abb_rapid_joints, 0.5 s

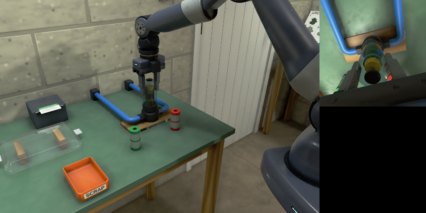R joints 49 49 60 0 71 -168, 433 -425 936, 0 0 -100, -87 -49 0, 53. Torso joints 483. Base. Camera 555 407 1305, -17 -87 -47, -98 19 -1
MoveAbsJ [48.8,49.3,59.8,0.2,70.9,-168.1], vmax, fine, tool0;
g_MoveTo 52.9;
Set_torso [482.7];
Set_base [0.0,0.0,0.0];

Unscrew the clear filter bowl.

MoveAbsJ [48.8,49.3,59.8,0.2,70.9,-160.4], vmax, fine, tool0;
g_MoveTo 69.9;
Set_base [0.1,0.0,0.0];
